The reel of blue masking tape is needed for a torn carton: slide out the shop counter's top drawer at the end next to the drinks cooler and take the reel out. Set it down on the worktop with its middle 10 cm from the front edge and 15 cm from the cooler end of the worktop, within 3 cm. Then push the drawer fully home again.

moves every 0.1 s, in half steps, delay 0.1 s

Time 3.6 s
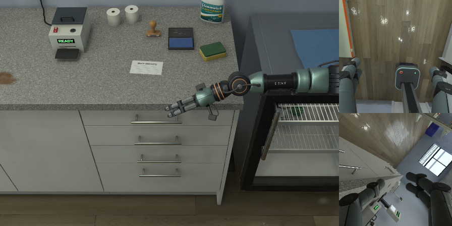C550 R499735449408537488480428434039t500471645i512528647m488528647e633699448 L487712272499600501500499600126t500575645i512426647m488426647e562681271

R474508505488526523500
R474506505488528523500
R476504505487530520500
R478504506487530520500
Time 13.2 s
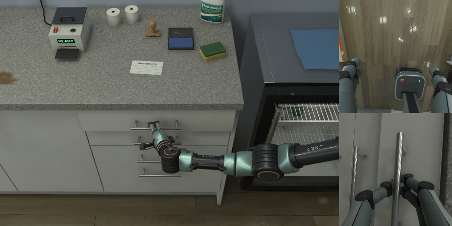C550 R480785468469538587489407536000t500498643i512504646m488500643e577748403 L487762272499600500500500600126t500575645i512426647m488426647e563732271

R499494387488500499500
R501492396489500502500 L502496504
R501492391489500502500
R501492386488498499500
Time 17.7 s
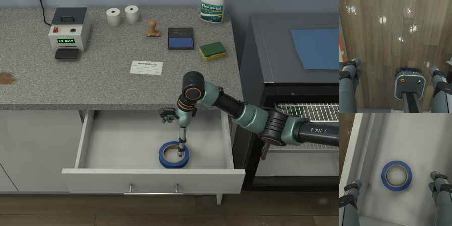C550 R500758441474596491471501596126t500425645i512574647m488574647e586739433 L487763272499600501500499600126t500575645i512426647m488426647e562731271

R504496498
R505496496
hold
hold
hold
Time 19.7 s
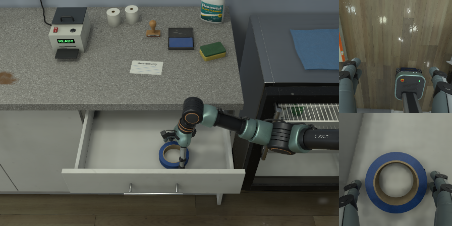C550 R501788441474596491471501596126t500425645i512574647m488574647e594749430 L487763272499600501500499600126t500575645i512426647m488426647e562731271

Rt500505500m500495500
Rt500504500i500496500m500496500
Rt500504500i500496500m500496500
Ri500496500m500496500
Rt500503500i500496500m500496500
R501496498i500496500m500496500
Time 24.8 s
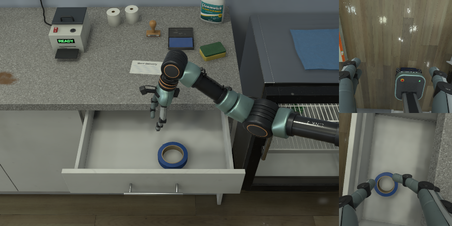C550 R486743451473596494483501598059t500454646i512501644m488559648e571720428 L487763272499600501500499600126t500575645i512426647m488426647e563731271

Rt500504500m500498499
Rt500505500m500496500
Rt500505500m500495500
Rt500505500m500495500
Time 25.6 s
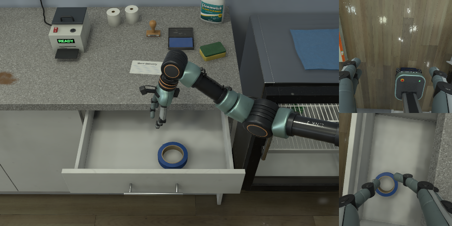C550 R486743451473596494483501598049t500462646i512504647m488553647e571720428 L487763272499600501500499600126t500575645i512426647m488426647e563731271

Rt500505500m500495500
Rt500505500m500495500
Rt500505500m500495500
Rt500505500m500495500
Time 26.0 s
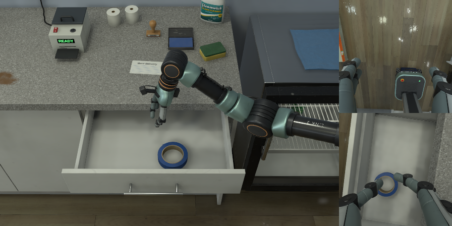C550 R486743451473596494483501598040t500468646i512504647m488547647e571720428 L487763272499600501500499600126t500575645i512426647m488426647e563731271

Rt500505500m500495500
Rt500505500m500495500
Rt500505500m500495500
Rt500505500m500495500
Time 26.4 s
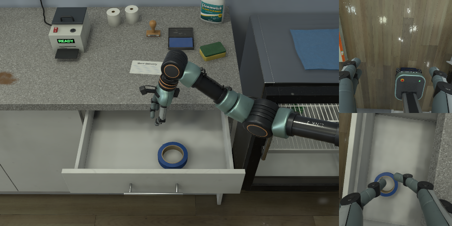C550 R486743451473596494483501598031t500474646i512504647m488541647e571720428 L487763272499600501500499600126t500575645i512426647m488426647e563731271

Rt500505500m500495500
Rt500505500m500495500
Rt500505500m500495500
Rt500505500m500495500
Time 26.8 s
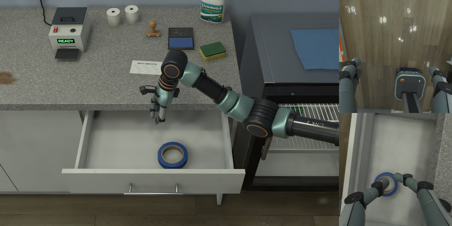C550 R486743451473596494483501598022t500480646i512504647m488536647e571720428 L487763272499600501500499600126t500575645i512426647m488426647e563731271

Rt500505500m500495500
Rt500505500m500495500
Rt500505500m500495500
Rt500505500m500495500
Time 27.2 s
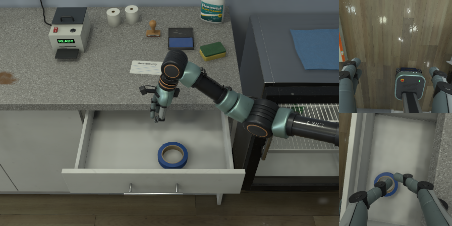C550 R486743451473596494483501598014t500486646i512504647m488530647e571720428 L487763272499600501500499600126t500575645i512426647m488426647e563731271

Rt500505500m500495500
Rt500505500m500495500
Rt500504500m500495500
R504500498t500493500i500509500m500489500
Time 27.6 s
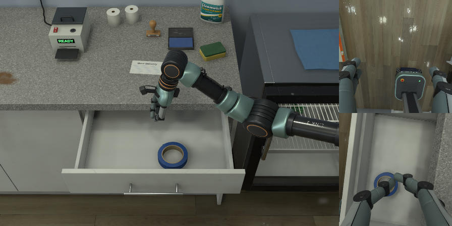C550 R486743451473596494483501598005t500492646i512504647m488524647e571720428 L487763272499600501500499600126t500575645i512426647m488426647e563731271

R508512493500496500500t500483500i500518500m500499500
R512524487499494502500t500476500i500524500m500510500
R515532486499492502500t500474500i500527500m500521500
R518534489499490502500t500473500i500528500m500526500
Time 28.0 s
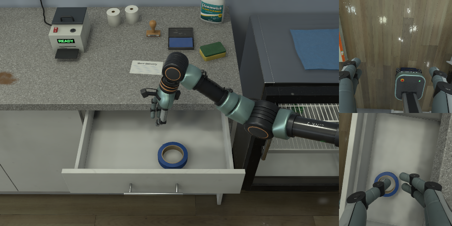C550 R487746449473596493480501598025t500478646i512519647m488521647e572723429 L487763272499600501500499600126t500575645i512426647m488426647e563731271

R518534489499490502500t500473499i500528499m500527499
R514534488499492502500t500476499i500528499m500528499
R515534486499492502500t500472499i500525500m500525500
R517534488500490503500t500479500i500521500m500521500
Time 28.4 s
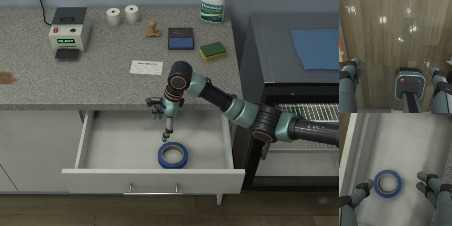C550 R490754447472596491473502596090t500446646i512553647m488553647e577730430 L487763272499600501500499600126t500575645i512426647m488426647e563731271

R517532488500490503500
R518534486499492502500t500495499
R518532486499492502500t500499500
R516530485500490500500
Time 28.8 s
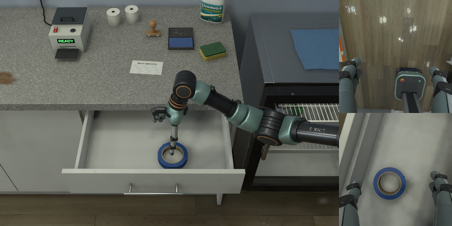C550 R493763444471595489467501594126t500425646i512575647m488575647e582737431 L487763272499600501500499600126t500575645i512426647m488426647e563731271

R517530488500492500500i500499500m500499500
R517532488499492502500
R517530490499490502500
R517532490499492502500
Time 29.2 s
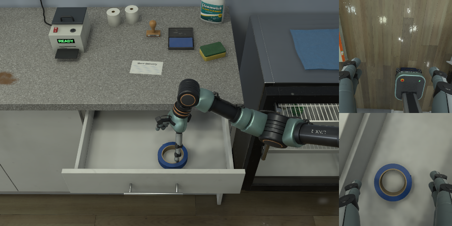C550 R496770441472595486461501592126t500424646i512574647m488574647e587742432 L487763272499600501500499600126t500575645i512426647m488426647e563731271

R512534491500494503500
R508538496
R504538498500498500500
R504538498
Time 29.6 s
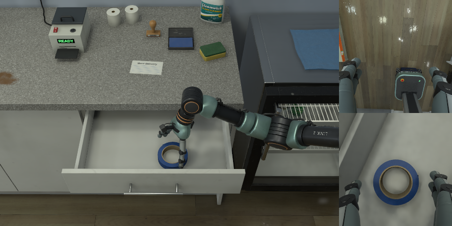C550 R499778440471595485456501590126t500424646i512574647m488574647e591745432 L487763272499600501500499600126t500575645i512426647m488426647e563731271

R502536497
R502532497
R502518497
R503504500
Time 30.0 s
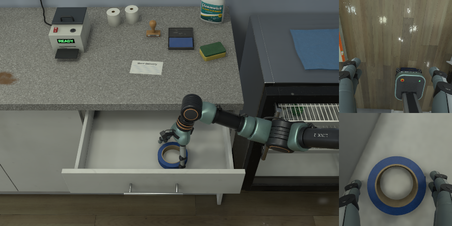C550 R499787440472595485456501590126t500424646i512574647m488574647e593748431 L487763272499600501500499600126t500575645i512426647m488426647e562731271

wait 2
Rt500502500m500498499
Rt500498498m500493501
Rt500508503m500475506
Rt500511503m500475505
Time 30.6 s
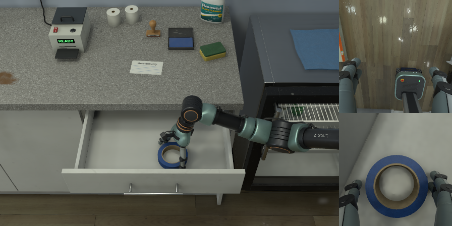C550 R499788440472595485456501590126t500425645i512574647m488570647e593748431 L487763272499600501500499600126t500575645i512426647m488426647e563731271

Rt500511503m500475503
Rt500507501m500475501
Rt500508501m500475500
Rt500511502m500475500
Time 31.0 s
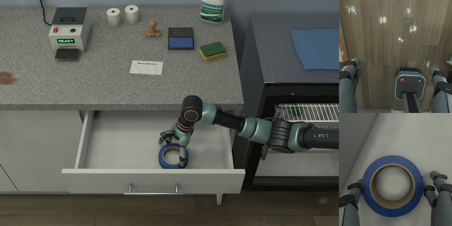C550 R499787440471595485456500590114t500432647i512574647m488553651e593748431 L487763272499600501500499600126t500575645i512426647m488426647e562731271

Rt500516503m500475500
Rt500522504
Rt500526504
Rt500531505
R501498498
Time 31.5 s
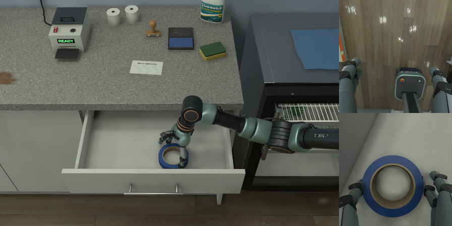C550 R499787440471595485456500590111t500436648i512574647m488556651e593748431 L487763272499600501500499600126t500575645i512426647m488426647e562731271

R501492498
R500480500
R494456501
R490432500
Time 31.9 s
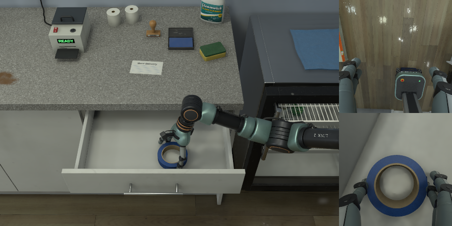C550 R499786440472595485456501590108t500441650i512574647m488561650e593747431 L487763272499600501500499600126t500575645i512426647m488426647e562731271

R487412498
R486402499
R484398508
R481402518
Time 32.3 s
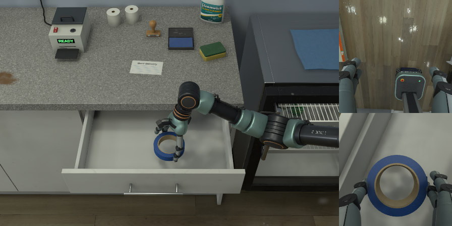C550 R495768440471595485456501590108t500442650i512574647m488561650e586741432 L487763272499600501500499600126t500575645i512426647m488426647e563731271

R477408530
R478416539
R483436532
R489458522
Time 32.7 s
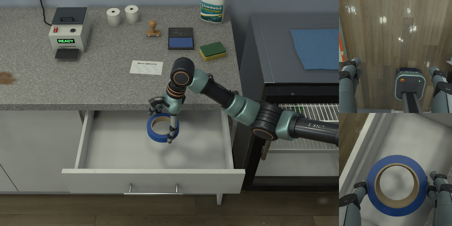C550 R490749447472595484456502590108t500442650i512574647m488561650e576727432 L487763272499600501500499600126t500575645i512426647m488426647e563731271

R496478509
hold
hold
R518496529500502500500
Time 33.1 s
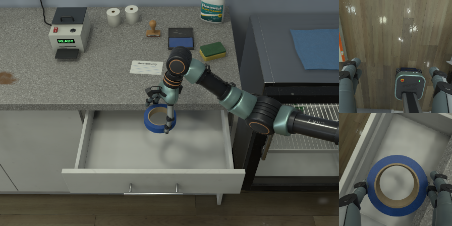C550 R489744450472595484456501590108t500442650i512574647m488561650e574721432 L487763272499600501500499600126t500575645i512426647m488426647e563731271

R534496561
R548496583
R556498592499502502500
R562496591
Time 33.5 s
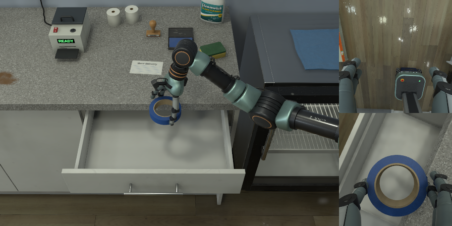C550 R495743461472595485456502590108t500442650i512574647m488561650e578720439 L487763272499600501500499600126t500575645i512426647m488426647e563731271

R568492586502502501500
R576492579
R582496574501502498500
R582498567500502500500
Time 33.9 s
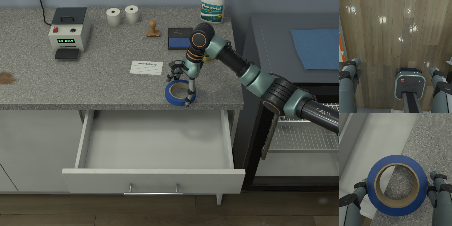C550 R509743481471594485458501591108t500442650i512574647m488561650e590718450 L487763272500600501500499600126t500575645i512426647m488426647e563731271

R582502564500502500500
R564512548500502500500
R546522535
R527528518
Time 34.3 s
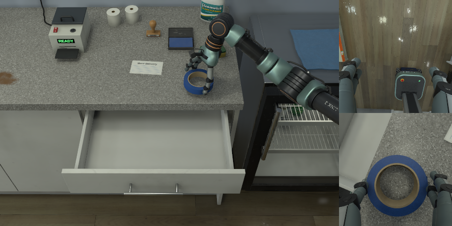C550 R526745495471594486459501591108t500442650i512574647m488561650e605716460 L487763272499600501500499600126t500575645i512426647m488426647e562731271

R513528510
R506516502
hold
hold
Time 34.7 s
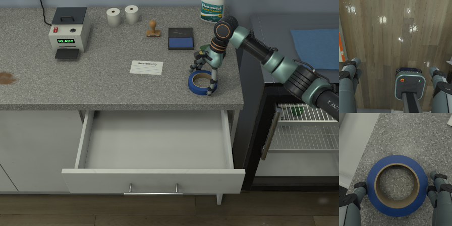C550 R529750498470594485459501591108t500442650i512574647m488561650e609716461 L487763272499600501500499600126t500575645i512426647m488426647e562731271

hold
Rt500505502i500503498m500499501
Rt500500502i500503499m500502501
Rt500505503i500502499m500499502
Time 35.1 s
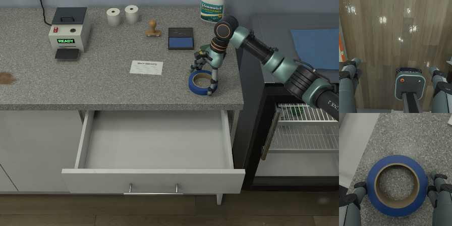C550 R529750498471594485459502591109t500441650i512574647m488562650e609716461 L487763272499600501500499600126t500575645i512426647m488426647e562731271

R501502498t500506503m500496503
Rt500502502m500496503
Rt500498500m500498502
R501502498t500493498m500504499
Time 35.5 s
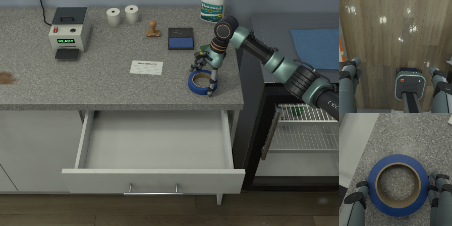C550 R529750498471595486459501591114t500440652i512576646m488567651e609716461 L487763272499600501500499600126t500575645i512426647m488426647e562731271

hold
Rm500508496
Rt500498499m500509495
Rt500497499m500509495
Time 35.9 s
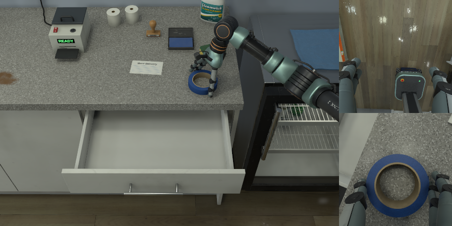C550 R529750499471595486459501591124t500433650i512576646m488573649e609717461 L487763272499600501500499600126t500575645i512426647m488426647e562731271

Rm500502499
Rm500498500
hold
R504484498m500498500
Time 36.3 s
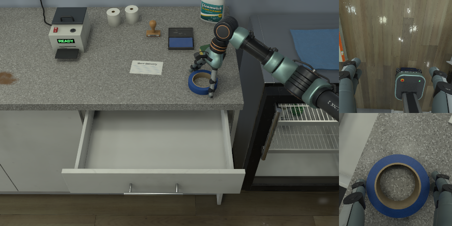C550 R529750498471595486459501591126t500431649i512576646m488577646e609717461 L487763272499600501500499600126t500575645i512426647m488426647e562731271

R506460499
R507446498
R507450490
R507464490
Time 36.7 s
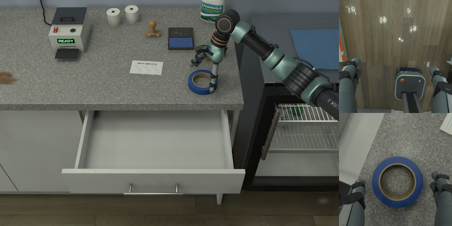C550 R530742498471594486459501591126t500430649i512576646m488576646e608714461 L487763272499600501500499600126t500575645i512426647m488426647e562731271

hold
hold
R502498497
hold
R493498482503502500500t500503497i500490501m500490501
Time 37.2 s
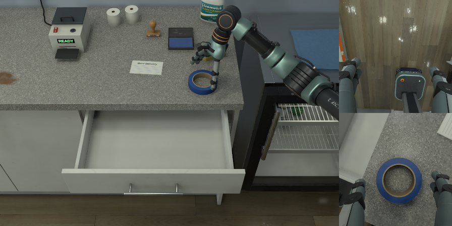C550 R530740498471595486459501591126t500430649i512576646m488576646e608713462 L487763272499600501500499600126t500575645i512426647m488426647e562731271

R477502458507504500500t500506496i500486501m500486501
R460508433512506501500t500505496i500487500m500487500
R451510416516510502500t500505498i500489500m500489500
R444510411518510503500t500506500i500489500m500489500
